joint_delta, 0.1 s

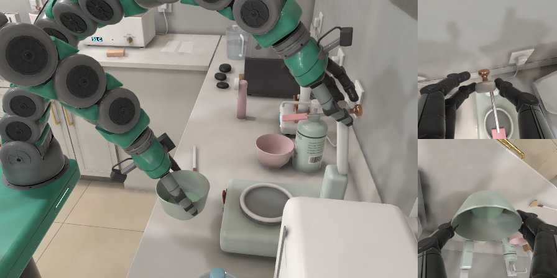R joints -25 0 14 31 -44 12 -66, 526 -31 142, 41 21 -88, -45 89 1, 97, tips 0 -59 145, 12 54 147, -12 56 146. L joints 12 11 -18 8 19 22 92, 824 0 318, 67 -5 -74, -24 -96 -16, 34, tips 0 21 149, 12 -38 147, -12 -24 150. Camera 628 -568 609, -7 84 -54, 100 8 -1

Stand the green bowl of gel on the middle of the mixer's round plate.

R475503510485501515486485t500517501i500484500m500483500 L501501500499498500500485t500489497i500499500m500509498
